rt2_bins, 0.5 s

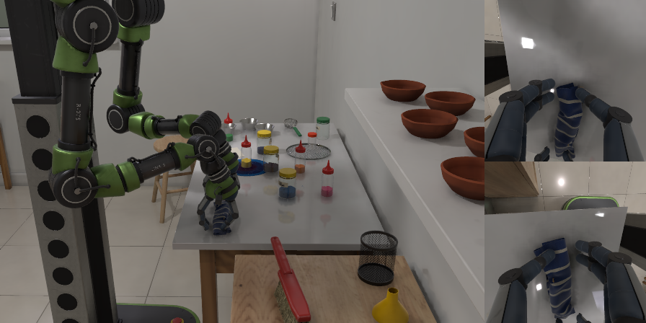R 332 -79 25, -19 -2 -98, -98 -8 19, 31, tips 0 -24 145, 12 23 147, -12 23 147. L 324 101 29, -16 -1 -99, 98 8 -16, 31, tips 0 25 146, 12 -23 147, -12 -24 147. Base. Camera 507 -1347 728, -7 93 -37, 100 7 -1

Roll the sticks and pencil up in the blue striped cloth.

0 128 128 128 128 128 128 192 128 128 128 128 128 128 128 128 128 128 128 128 128 128 128 192 128 128 128 128 128 128 128 128 128 128 128 128
